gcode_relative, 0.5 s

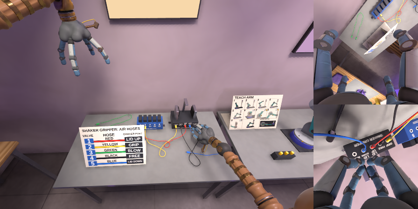R 731 -334 104, 86 31 -39, 24 44 87, 15, tips 0 -17 178, 18 0 177, 0 17 177, -17 0 178. L 765 335 658, 0 0 -100, 0 -100 0, 195, tips 0 110 179, 110 0 179, 0 -110 179, -110 0 179. Base. Camera 119 -3 964, 72 -3 -70, -4 -100 0

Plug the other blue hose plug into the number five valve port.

T1 G91 G1 X-32.3 Y12.4 Z0.1 A-10.2 B4.7 C13.5 S5.3
T1 M100 (thumb) 0.0 -4.1 3.4
T1 M100 (index) 5.6 -0.1 4.8
T1 M100 (middle) 0.2 6.7 5.0
T1 M100 (ring) -6.5 -0.3 5.0
T2 G91 G1 X-0.1 Y-0.4 Z0.1
